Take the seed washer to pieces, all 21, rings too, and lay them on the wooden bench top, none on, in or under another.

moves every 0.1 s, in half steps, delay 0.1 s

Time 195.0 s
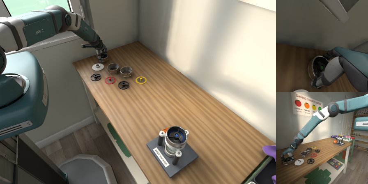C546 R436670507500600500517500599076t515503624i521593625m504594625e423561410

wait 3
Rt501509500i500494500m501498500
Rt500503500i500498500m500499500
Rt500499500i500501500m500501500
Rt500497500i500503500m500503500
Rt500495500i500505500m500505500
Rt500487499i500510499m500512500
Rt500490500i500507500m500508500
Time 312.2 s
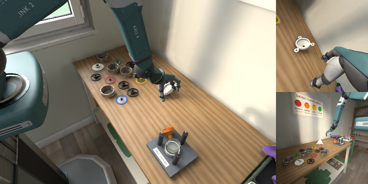C546 R539636380525595483574493567080t515500625i521595627m504595625e477505355

R501498423509528509500i500504498
R501498423510530507500i500504498
R501502423510530507500t500502500i500508498m500499500
R502500421510530507500t500507501i500505499m500498500
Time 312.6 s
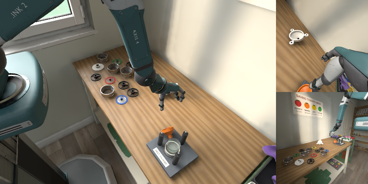C546 R538636365515598486587493549083t515498624i521595627m504596625e478503347

R501498423510530507500t500510501i500501500m500496500
R501498423510530507500t500509501i500496501
R501496423510530507500t500494499i500499499m500502500
R502496421510532507500
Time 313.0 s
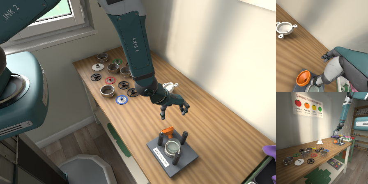C546 R538636350508599491596495529074t515506625i521598627m504593625e479502338

R502496421511532506500
R500498429509528505500i500499500
R499498443507522504500i500498500
R501498457505516503500
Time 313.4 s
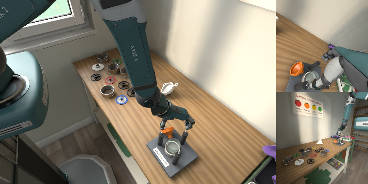C546 R538635336502600498600498507084t515498624i521598625m504596625e479500330

R500498470504510502500
R501500482
R499500493500502500500
hold
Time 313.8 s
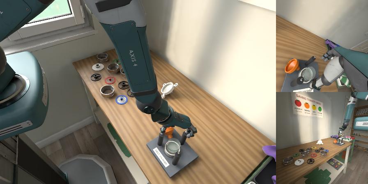C546 R538635329500600500600500499083t515498624i521596625m504596625e479500326

hold
hold
Rt500498500i500502500m500494499
Rt500496500i498505500m500473492
Rt500493499i496507499m501453471
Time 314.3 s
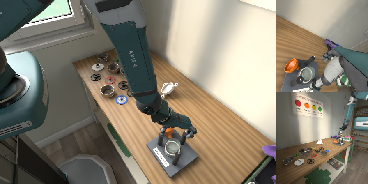C546 R538635329501600500600499498083t515496624i521597625m504592625e479500326

Rt500493499i495506498m502458455
Ri496504498
Rt500497499i498503499
Ri500501500m501498493
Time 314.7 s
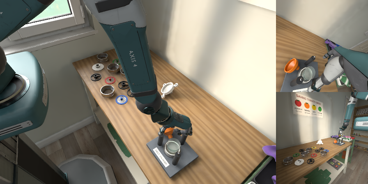C546 R538635329501600500600499498070t515489623i515605624m506544580e479500326

Rm500500495
hold
hold
hold
R497502501t500513502i499488502
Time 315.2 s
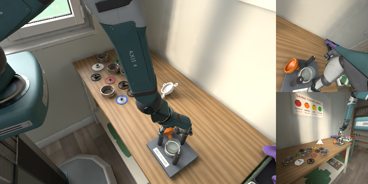C546 R538635329501600500600499498071t515488623i516605624m506544574e479500326

R493504505500498500500t500519502i499483502
R486506508i500485501
R482508508500498500500t500512500i500489500
R478510511500498500500t500512500i500490500
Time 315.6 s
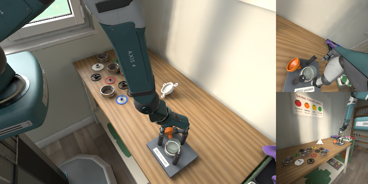C546 R536636330501600500600500499045t515506625i515588626m506544574e479500326

R474510513499496502500t500512500i500489500
R474510515t500511500i500489500
R474512515500496500500t500501500i500497500
R474516513t501506499i501493499m500500498
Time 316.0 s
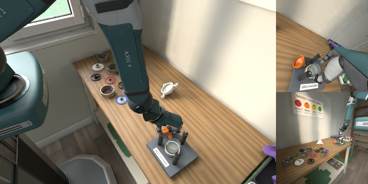C546 R531638333500600500600500502026t515519625i515575626m506544574e479500328

R480520512500498500500t500498500i500498500m501500500
R487526507t500503499i500494499
R494530503t500501500i499500500m500500501
R497534501t500504500i500497500
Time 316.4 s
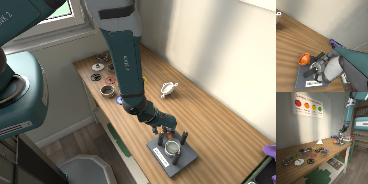C546 R527643335500600500600500503022t515520624i515571625m507543574e481503329

R499532502t500501500i500502500
R499528502
R500522500t500499500
R500516500
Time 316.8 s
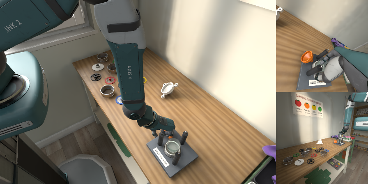C546 R527650335500600500600500503021t515522624i515572625m506544574e485510330

R498512499
hold
hold
hold
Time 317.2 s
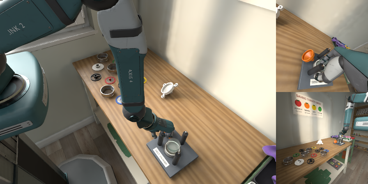C546 R527651335500600500600500503021t515522624i515573625m506544574e486511330

R503500504500498500500t500501500i500499500
R504500505t500505499i500495499m500500499
R503500504t500501500i500499500m500500501
Rt500504500i500497500m500500499
Rt500499501i500501501m500500501
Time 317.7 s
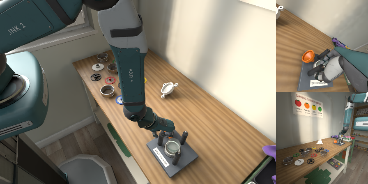C546 R527651335500600500600500504018t515524624i515570625m506543574e486511330

Rt500504500i500496500m500500499
Rt500501500i500499500m500500501
Rt500499500
Rt500504500i500496500
Rt500504500
Ri500496500
Rt500499500i500496500
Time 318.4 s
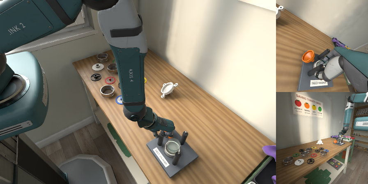C546 R527651335500600500600500504012t515528624i516566625m506543574e486511330

Ri500496500
Ri500496500
Ri500499500
Rt500506499i500496499m500500499
Rt500510498i501492497m500500497
Rt500506499i501495498
Rt500506499i501494498m500500497
Rm500500497
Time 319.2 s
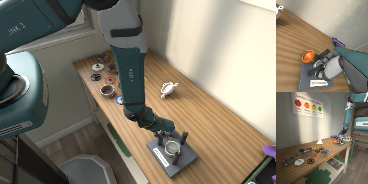C546 R527651335500600500600500504009t515529624i516562625m506544572e486511330

Rm500500497
Ri501493498m500500497
Rt501507498m500500497
Rm500500497
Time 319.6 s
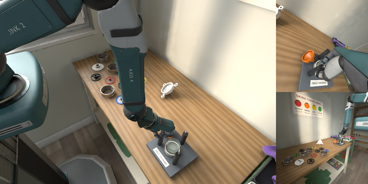C546 R527651335500600500600500504009t515529624i516561625m507544568e486511330

Rm500500497
Rt500507498i501492498m500500497
R500498500t500508498m500501498
Rm500501498
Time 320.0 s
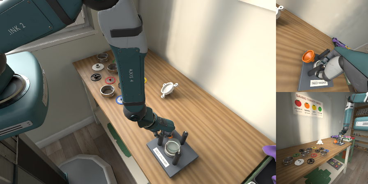C546 R527651335500600500600500504009t515529624i516561625m507544564e486511330

hold
Ri501491497
hold
hold
hold
Rt501509498
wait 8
R500496500
R500494500
R500492500
R498490499t501511497i502490497
R500500500t501512497i502489497
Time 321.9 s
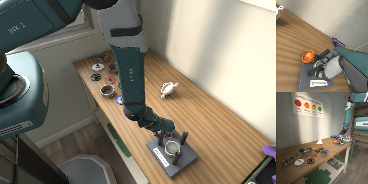C546 R527651336500600500600500504009t515529624i515561625m507545563e485511330

hold
hold
hold
hold
hold
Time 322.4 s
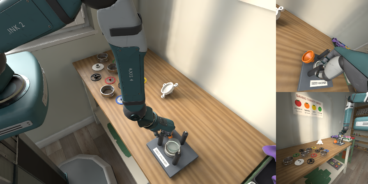C546 R527651336500600500600500504008t516530624i517560625m507545563e485511330

Rt500514496i502486495
Rt501517495i503484494
Rt501518495i503483494
Ri502483494
hold
R500502500
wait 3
R499500497
R499498497
hold
R499496497
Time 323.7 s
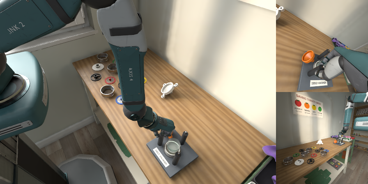C546 R527651336500600500600500504008t516530624i515561625m507545563e485511330

hold
R501494498
hold
R501492498
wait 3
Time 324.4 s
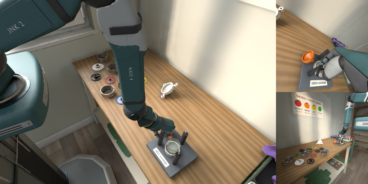C546 R527650335500600500600500504008t516530624i515561625m507545563e485510330

hold
R500492500
hold
R500490500
hold
R498490499
